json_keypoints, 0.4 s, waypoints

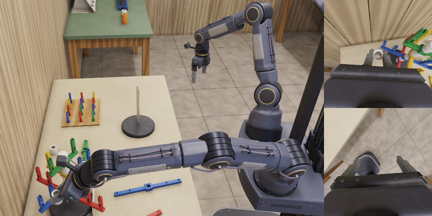R 350 -487 153, 0 0 -100, -45 -89 0, 110. L 794 416 228, 72 -3 -69, -4 -100 0, 25. Base. Camera 442 1088 1071, 5 -81 -59, -100 -8 3
{"right": {"points": [349.9, -487.2, 273.5, 379.1, -429.2, 153.4, 320.6, -545.3, 153.5]}, "left": {"points": [707.9, 419.4, 311.2, 793.2, 393.2, 227.9, 795.0, 438.5, 227.8]}, "base": [0.0, 0.0, 0.000]}

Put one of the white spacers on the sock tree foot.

{"right": {"points": [350.7, -487.7, 273.0, 380.0, -429.6, 153.0, 321.5, -545.8, 153.0]}, "left": {"points": [683.4, 325.7, 369.7, 769.3, 315.4, 285.9, 769.4, 335.4, 285.9]}}
